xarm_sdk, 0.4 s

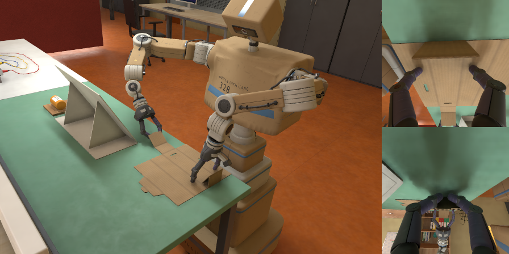R 401 -177 21, 1 68 -73, -100 2 0, 9, tips 0 -13 146, 0 12 146. L 406 129 18, -1 -21 -98, 100 -2 -1, 96, tips 0 57 146, 0 -56 147. Base. Camera 1053 690 695, -61 -62 -49, -73 68 6
right.set_servo_cartesian([401.5, -176.8, 20.6, 180.0, 42.8, -90.9])
right.set_gripper_position(59)
right.move_thumb(0.0, -12.8, 146.1)
right.move_index(0.0, 12.5, 146.5)
left.set_servo_cartesian([405.7, 128.7, 18.1, -179.5, 12.0, 89.2])
left.set_gripper_position(650)
left.move_thumb(0.0, 56.8, 145.7)
left.move_index(0.0, -56.2, 146.6)
base.move(0.0, 0.0, 0.0)

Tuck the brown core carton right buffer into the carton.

right.set_servo_cartesian([401.4, -145.3, 53.8, 179.9, 39.0, -91.0])
right.set_gripper_position(62)
right.move_thumb(0.0, -13.5, 145.9)
right.move_index(0.0, 12.9, 146.4)
left.set_servo_cartesian([404.5, 129.3, 9.8, -180.0, 11.9, 89.1])
left.set_gripper_position(646)
left.move_thumb(0.0, 57.5, 145.9)
left.move_index(0.0, -56.2, 147.9)
